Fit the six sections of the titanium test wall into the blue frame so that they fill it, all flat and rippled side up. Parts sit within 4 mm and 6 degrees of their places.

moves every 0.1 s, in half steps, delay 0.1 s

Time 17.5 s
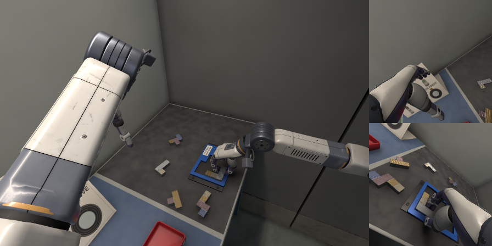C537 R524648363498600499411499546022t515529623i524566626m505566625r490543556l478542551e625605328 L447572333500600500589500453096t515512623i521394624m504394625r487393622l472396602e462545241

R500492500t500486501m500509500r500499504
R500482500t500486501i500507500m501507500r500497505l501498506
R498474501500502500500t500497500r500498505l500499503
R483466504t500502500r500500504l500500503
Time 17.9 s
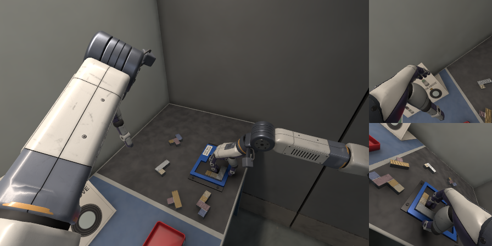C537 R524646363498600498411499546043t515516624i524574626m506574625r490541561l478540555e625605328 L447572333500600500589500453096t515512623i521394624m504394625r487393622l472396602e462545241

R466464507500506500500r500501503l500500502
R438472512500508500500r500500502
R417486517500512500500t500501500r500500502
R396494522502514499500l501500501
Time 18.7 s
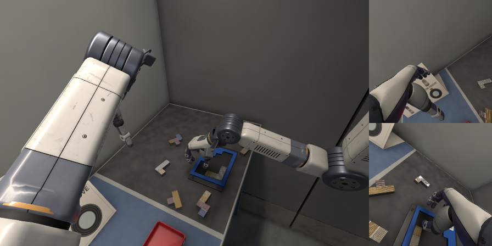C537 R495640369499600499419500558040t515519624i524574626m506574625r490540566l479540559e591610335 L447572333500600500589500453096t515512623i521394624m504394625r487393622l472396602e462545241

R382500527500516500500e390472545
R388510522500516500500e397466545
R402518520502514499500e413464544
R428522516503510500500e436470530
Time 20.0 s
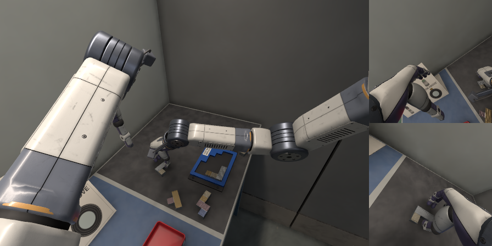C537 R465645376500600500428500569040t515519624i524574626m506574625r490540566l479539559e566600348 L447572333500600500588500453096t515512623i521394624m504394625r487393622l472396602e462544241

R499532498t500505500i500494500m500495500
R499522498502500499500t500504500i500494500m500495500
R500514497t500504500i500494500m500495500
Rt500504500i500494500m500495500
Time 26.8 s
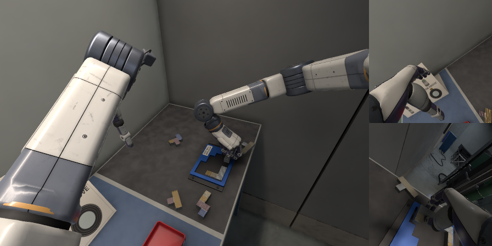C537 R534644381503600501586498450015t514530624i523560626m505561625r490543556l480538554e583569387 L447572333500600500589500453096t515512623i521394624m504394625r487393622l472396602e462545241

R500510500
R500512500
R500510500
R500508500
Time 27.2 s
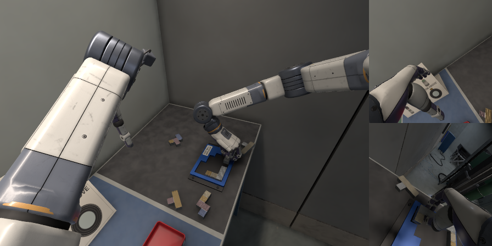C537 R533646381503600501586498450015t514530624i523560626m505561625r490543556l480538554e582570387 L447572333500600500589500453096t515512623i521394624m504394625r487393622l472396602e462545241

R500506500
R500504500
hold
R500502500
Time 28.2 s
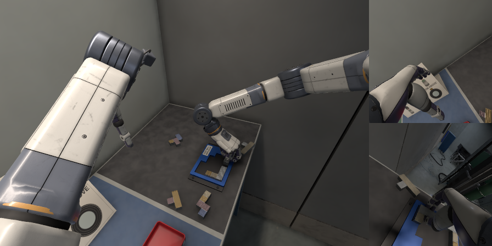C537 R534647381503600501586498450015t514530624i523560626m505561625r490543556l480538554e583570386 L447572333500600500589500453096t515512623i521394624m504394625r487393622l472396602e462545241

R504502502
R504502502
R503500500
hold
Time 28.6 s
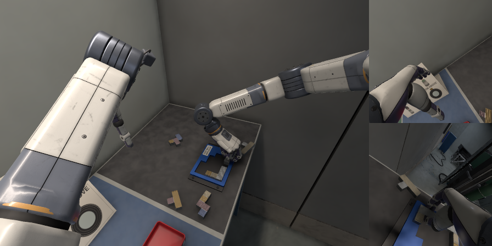C537 R534648381503600501587498450015t514530624i523560626m505561625r490543556l480538554e583570386 L447572333500600500589500453096t515512623i521394624m504394625r487393622l472396602e462545241

hold
R503502500t502514496i499492498m500494498l499500500
Rt500501500i500501500m500500501l500500501
Rt500498500i500502500m500502500l501500500
Rt500497500i500505500m500505500l501500500
Rt500498500
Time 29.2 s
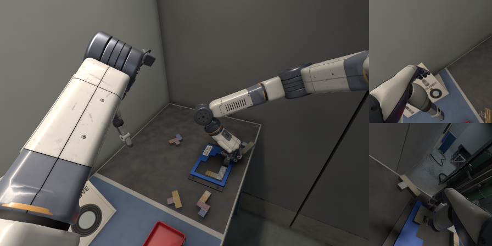C537 R534648381503600501587498450020t514527624i523561626m505562625r490543556l479538554e583570386 L447572333500600500589500453096t515512623i521394624m504394625r487393622l472396602e462545241

hold
Rt500499500i500502500m500502500
R500498500t501490500i500515500m500514500r500498503l500500501
R500494500t501482500i500524499m500524499r500499503l500500503
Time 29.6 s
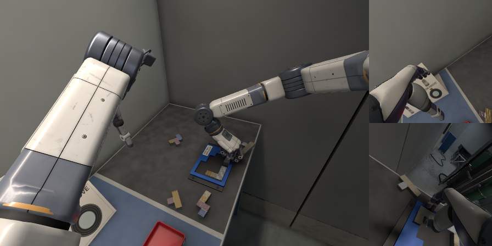C537 R534648381503600501587498450029t514524624i523568626m505568625r490543556l479538554e583570386 L447572333500600500589500453096t515512623i521394624m504394625r487393622l472396602e462545241

R500486500t501484500i500519500m501519500r500498507
R500478500i500509500m501509500r500500504
R506470505498504501500i500501500r500499503l500500501
R519464516498508501500m500499500r500500502l500501501
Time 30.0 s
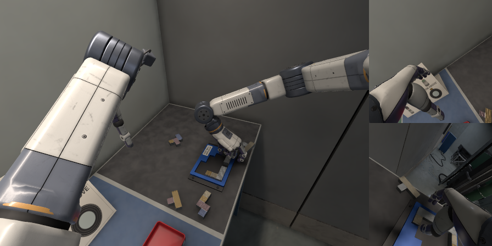C537 R535644382503600501587498450063t515508624i523586626m506586625r490541562l479538557e584569387 L447572333500600500589500453096t515512623i521394624m504394625r487393622l472396602e462545241

R540468533500516503500
R563480548500524503500r500500502l500501501
R579496560500530503500r500500502l500500501
R582512562500532503500l500500501
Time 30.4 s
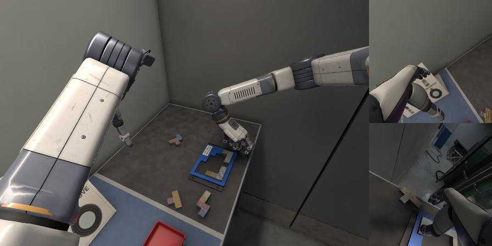C537 R545640389501600500579499439063t515507624i523586625m506586625r490541564l478539559e595563391 L447572333500600500589500453096t515512623i521394624m504394625r487393622l472396602e462545241

R572522554500528503500
R553524541500520503500r500499501
R532518524498512501500
R515512511
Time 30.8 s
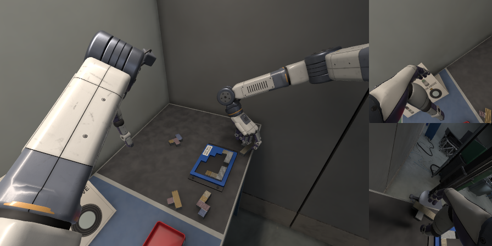C537 R555644398500600500569500428063t515507624i523586625m506586625r490540566l478539559e604561391 L447572333500600500588500453096t515512623i521394624m504394625r487393622l472396602e462545241

R505506504500502500500
R500504500
hold
hold
R500514500t500505500i500495500m500495500
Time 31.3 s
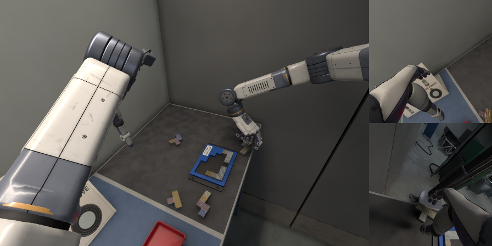C537 R556645398499600500569500427063t515507624i523586625m506586625r490540566l478539559e604561391 L447572333500600500589500453096t515512623i521394624m504394625r487393622l472396602e462545241

R503528500502500499500
R503532500t500505500i500495500m500495500
R501522502t500504500i500495500m500495500
R498512501t500504500i500495500m500495500
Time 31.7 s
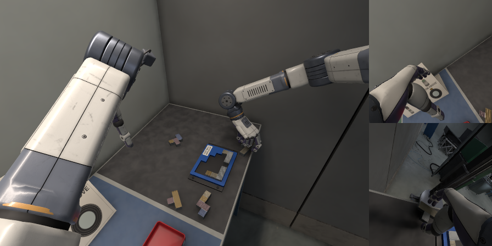C537 R556650398500600500569500427052t515513624i523580625m506580625r490540566l478539559e602563390 L447572333500600500589500453096t515512623i521394624m504394625r487393622l472396602e462545241

R498506501t500504500i500495500m500495500
Rt500504500i500495500m500495500
Rt500504500i500495500m500495500
Rt500504500i500495500m500495500
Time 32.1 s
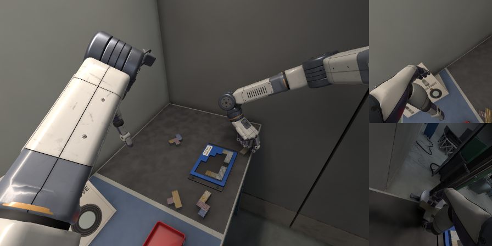C537 R556650398500600500569500427041t515517624i524574626m506574625r490540566l478539559e602564390 L447572333500600500588500453096t515512623i521394624m504394625r487393622l472396602e462545241

Rt500504500i501500500m500501500
Rt501510499i500495499m500496499r500500499
Rt502520496i499490498m500491497r500500497l501501498
Rt503528492i498485496m500485495l501501497
R500498500r500500497
R500494500t502528492i498484496m499484495r500500497l501501498
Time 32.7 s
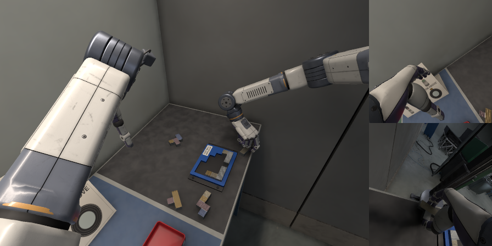C537 R556650398500600500569500427037t515520624i524573625m507573625r490540563l479540557e602564390 L447572333500600500589500453096t515512623i521394624m504394625r487393622l472396602e462545241

R500486500r500500497l501500498
R500478500m499485495r500500497l500500498
R499470498500506500500
R495464496500514500500r500501497l500500498
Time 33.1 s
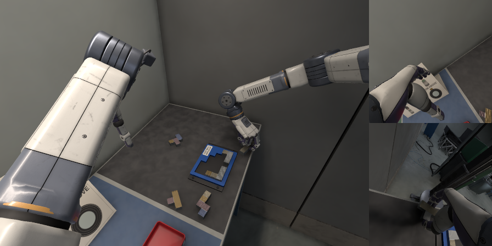C537 R556647398500600500568500427037t515520624i523572625m506572625r490540560l479540554e603562391 L447572333500600500589500453096t515512623i521394624m504394625r487393622l472396602e462545241

R489462491499528498500
R484464487499542498500e513480505
R479472483500554500500t502529491r499501498l500501498e518480505
R476484480500564500500
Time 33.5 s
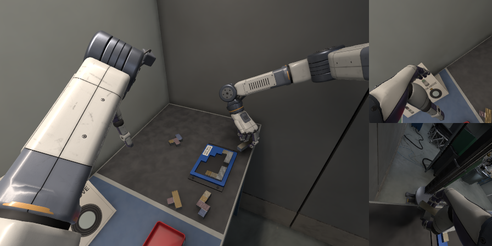C537 R553641396501600501549500413037t515520624i523572625m506572625r490541557l479540552e606559392 L447572333500600500588500453096t515512623i521394624m504394625r487393622l472396602e462544241

R475494478500568500500
R474498477498572501500t503529492r500502499l500501499
R473498480501572502500
R473498480500572500500
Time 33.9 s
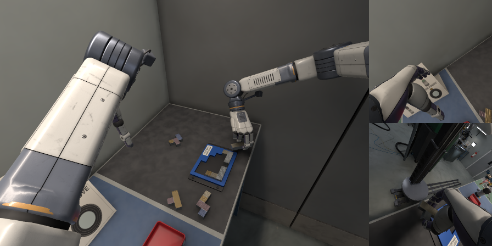C537 R549640392501600500505500400037t515520624i523572625m506572625r490543556l478541551e611557391 L447572333500600500589500453096t515512623i521394624m504394625r487393622l472396602e462545241

R473500480500570500500
R472500478500570503500
R472500478501570502500
R473498480501572502500
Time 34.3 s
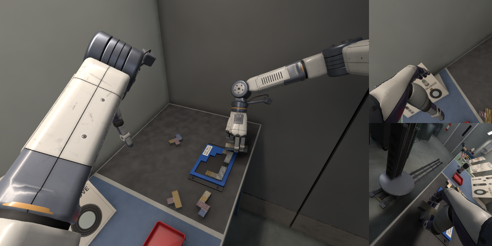C537 R543640388501600500461501408037t515520624i523572625m506572625r490543556l478542551e617554391 L447572333500600500588500453096t515512623i521394624m504394625r487393622l472396602e462545241

R475498478500572500500
R475498478501572502500
R472498478501572502500
R472500478501572502500
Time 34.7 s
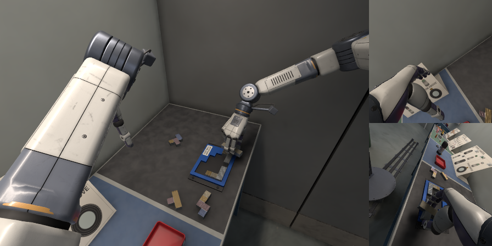C537 R539640385501600500423501436037t515520624i523572625m506572625r490543556l478542551e622549391 L447572333500600500588500453096t515512623i521394624m504394625r487393622l472396602e462545241

R475500478501566502500
R479500481500558500500
R480498482500552500500
R481498484500548500500
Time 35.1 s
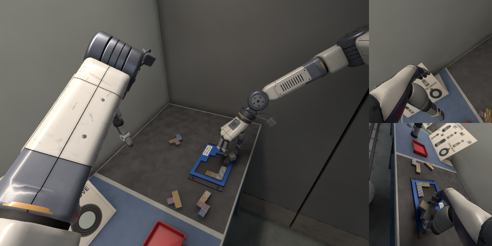C537 R534640381502600500405502470037t515520624i523572625m506572625r490543556l478542551e624547391 L447572333500600500589500453096t515512623i521394624m504394625r487393622l472396602e462545241

R481498484500548500500e507516493
R481498484498550501500e516534484
R477498482501556502500e520558473
R476498480501564502500e518578463
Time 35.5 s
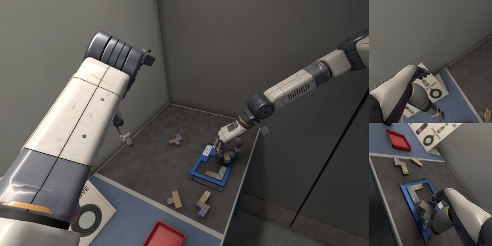C537 R531640378501600499400501501037t515520624i523572625m506572625r490543556l478542551e626552388 L447572333500600500588500453096t515512623i521394624m504394625r487393622l472396602e462545241

R476500483503566500500
R478504486501562502500
R480508489501548502500
R486512490500534500500
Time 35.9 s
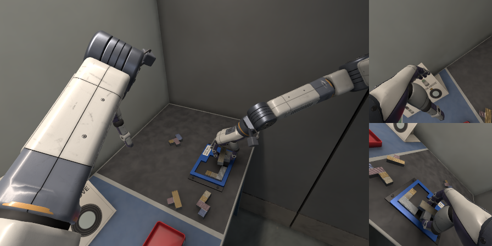C537 R527641375500600499408500539037t515520624i523572625m506572625r490543556l478542551e627568380 L447572333500600500588500453096t515512623i521394624m504394625r487393622l472396602e462544241

R491510494502520499500
R498508497t501529492
hold
hold
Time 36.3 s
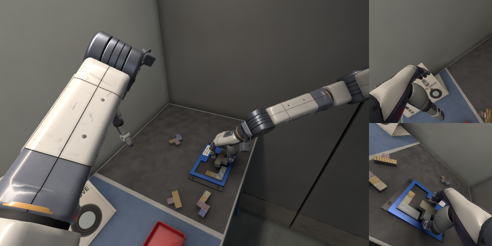C537 R525643374501600500412501547037t514520624i523572625m506572625r490543556l478542551e626573378 L447572333500600500589500453096t515512623i521394624m504394625r487393622l472396602e462544241

hold
Rt503529492l501498502
hold
Rl501498502
Rl502498502
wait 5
R498502497
R497506495503502500500
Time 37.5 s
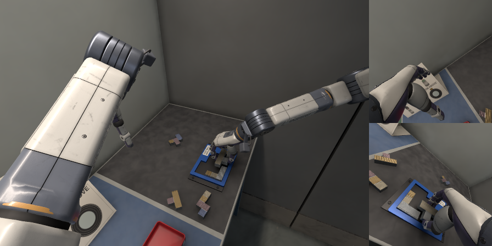C537 R526643374501600500412501547037t514520624i523572625m506572625r490543556l480538553e626573377 L447572333500600500589500453096t515512623i521394624m504394625r487393622l472396602e462544241

R498508494
R500508497
R500506500
R500506500
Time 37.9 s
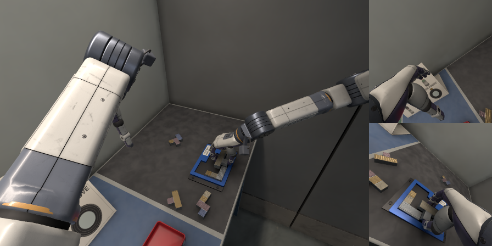C537 R525644373500600501412500548037t514520624i523572625m506572625r490543556l480538553e626575376 L447572333500600500589500453096t515512623i521394624m504394625r487393622l472396602e462544241

hold
R500502500
hold
hold
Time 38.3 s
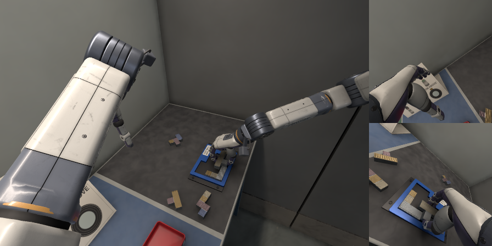C537 R525645374500600501412500548037t514520624i523572625m506572625r490543556l480538553e626575376 L447572333500600500589500453096t515512623i521394624m504394625r487393622l472396602e462544241

hold
R501502502
R501506502502500499500
R501510502
R500512500
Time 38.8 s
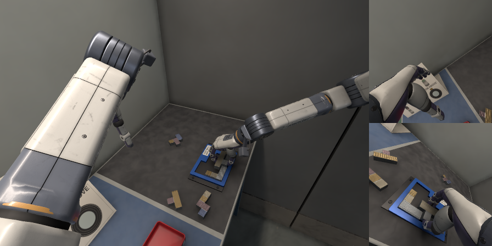C537 R525646374501600501412500548037t514520624i523572625m506572625r490543556l480538553e626576376 L447572333500600500589500453096t515512623i521394624m504394625r487393622l472396602e462544241

R503508500
R504504499
R506502501
R506502501
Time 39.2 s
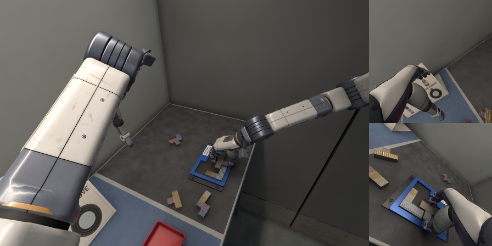C537 R526648374501600502412500548037t514520624i523572625m506572625r490543556l480538553e626576375 L447572333500600500589500453096t515512623i521394624m504394625r487393622l472396602e462544241

hold
R504500502
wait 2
R503502500t501515497i499492498m500492498l500500501
R503504500t499500500i500499500m500499500l500500501
Rt500498500i500502500m500502500l501500500
R503502500t500496500i500504500m500504500l501500500
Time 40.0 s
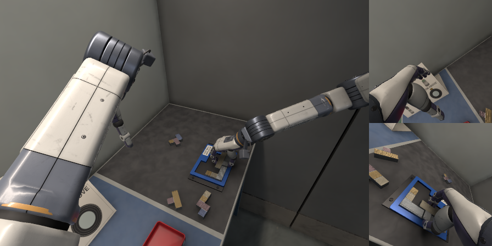C537 R526648374501600502412500547040t515519624i524573625m507573626r490543556l479538554e626576375 L447572333500600500589500453096t515512623i521394624m504394625r487393622l472396602e462544241

R503498500t500496500i500504500m500504500
R503490500
R500480500t500497500i500501500r500500501
R500472500t500499500r500500503l500500502
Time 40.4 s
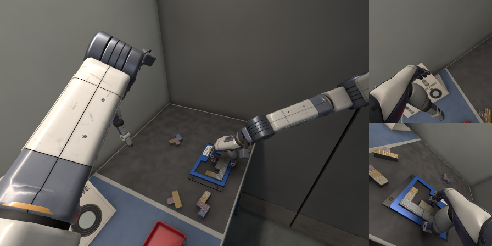C537 R527647374501600502412500548047t515515624i524577625m507577626r490543556l480538554e627575376 L447572333500600500588500453096t515512623i521394624m504394625r487393622l472396602e462545241

R499472498t500501500r500498506l500501504
R500478500r500496505
R500486500r500498505l500500502
Rt500501500r500499504l500500502
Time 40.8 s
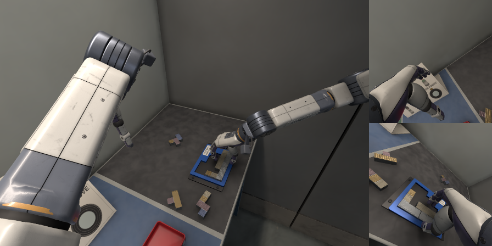C537 R526642374501600502412500548047t515515624i524577625m507578626r490540562l479539557e627573377 L447572333500600500589500453096t515512623i521394624m504394625r487393622l472396602e462544241

hold
Rr500500502
Rl500501501
Ri500502500m500499499r500500501
Rt500494501i498509501m499490495
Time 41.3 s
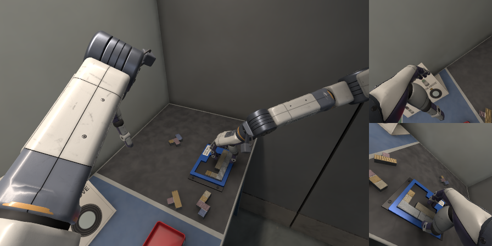C537 R526642374501600502412500548047t515516624i524578625m507577625r490540565l479539559e627573377 L447572333500600500589500453096t515512623i521394624m504394625r487393622l472396602e462544241

Rt500484501i495519501m498474480
Rt500476500i495521500m499468460
Rt500478498i494519497m501479461
Rm501491473
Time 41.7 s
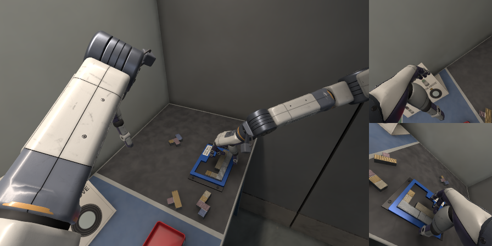C537 R526642374501600502412500548065t515493625i518601626m505545588r490540566l479539560e627573377 L447572333500600500589500453096t515512623i521394624m504394625r487393622l472396602e462544241

Ri497504498m501499488
Rm500499494
Rm500500496
hold
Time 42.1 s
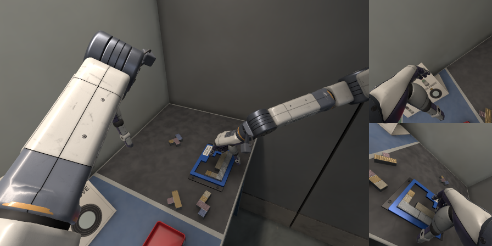C537 R526642374501600502412500548069t515488623i515601625m506544575r490540566l479539560e627573377 L447572333500600500589500453096t515512623i521394624m504394625r487393622l472396602e462544241

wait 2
R489492491500496500500t500515501i500491500
R476484483500490500500t500516500i499489500
R457486467500482500500t500514499i500490500
R443494457500474500500t500509493i500490489
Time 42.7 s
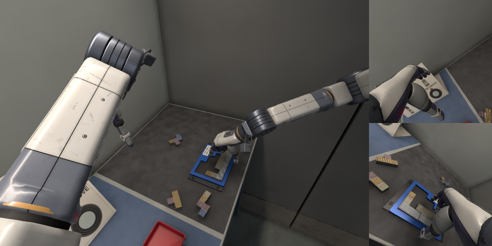C537 R524640372501600502410500544051t515502624i515591626m506544575r490540566l479539560e624574377 L447572333500600500589500453096t515512623i521394624m504394625r487393622l472396602e462544241

R428498443498468501500t501511486i501489483
R420498439498464501500t501511490i500491492
R415500435498462501500t500510497i500493499m500500498r500500498l500500498
R416500437500462500500t500502495i500499496m500500499r499500500l501500500
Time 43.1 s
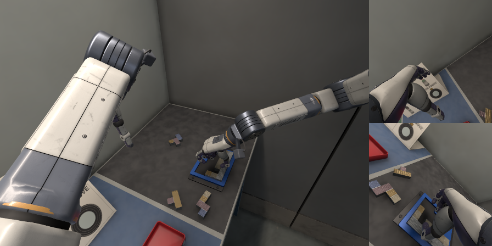C537 R511640362500600501403500525032t516515612i515579614m506544575r490540566l479539560e612582376 L447572333500600500589500453096t515512623i521394624m504394625r487393622l472396602e462544241

R415500435498462501500t498500495r500500501
R418500435498462501500t499498495m500500501r500500501l500500501
R415506435498462501500t500499498
R418510438500462500500t501499499
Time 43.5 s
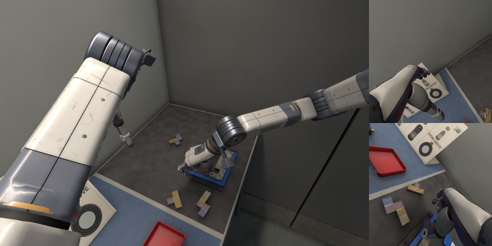C537 R495640349500600501400500500030t515516608i516578608m506544574r490540566l479539560e596587374 L447572333500600500589500453096t515512623i521394624m504394625r487393622l472396602e462544241

R424520441498466501500e414510485
R434526448498470501500
R452526463498478501500
R467522474500486500500
